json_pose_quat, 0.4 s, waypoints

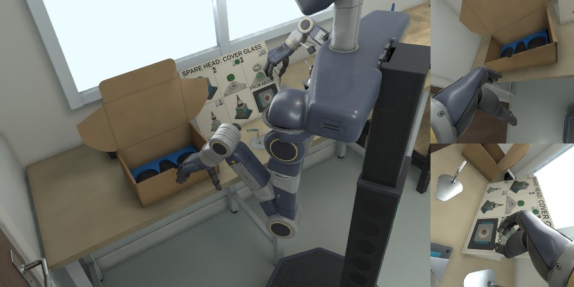R 410 -451 1003, 21 -8 -97, 67 74 8, 25, tips 15 26 124, 24 67 126, 6 67 125, -10 40 66, -21 39 60. L 360 222 998, 0 0 -100, -100 0 0, 96, tips 15 12 123, 21 -106 124, 4 -106 125, -13 -107 122, -28 -104 102. Base. Camera -180 876 1807, 46 -64 -62, -85 -51 -11
{"right": {"position": [0.410, -0.451, 1.003], "rotation": [0.112, 0.359, 0.927, -0.002], "gripper": 0.025, "thumb": [0.015, 0.026, 0.124], "index": [0.024, 0.067, 0.126], "middle": [0.006, 0.067, 0.125], "ring": [-0.010, 0.040, 0.066], "little": [-0.021, 0.039, 0.060]}, "left": {"position": [0.360, 0.222, 0.998], "rotation": [0.000, 0.707, -0.707, -0.001], "gripper": 0.096, "thumb": [0.015, 0.012, 0.123], "index": [0.021, -0.106, 0.124], "middle": [0.004, -0.106, 0.125], "ring": [-0.013, -0.107, 0.122], "little": [-0.028, -0.104, 0.102]}, "base": [0.000, 0.000, 0.000]}

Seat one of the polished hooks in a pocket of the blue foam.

{"right": {"position": [0.388, -0.559, 1.002], "rotation": [0.073, 0.298, 0.951, -0.031], "gripper": 0.024, "thumb": [0.015, 0.027, 0.124], "index": [0.024, 0.066, 0.126], "ring": [-0.010, 0.040, 0.067], "little": [-0.021, 0.040, 0.060]}, "left": {"position": [0.360, 0.223, 0.998]}}
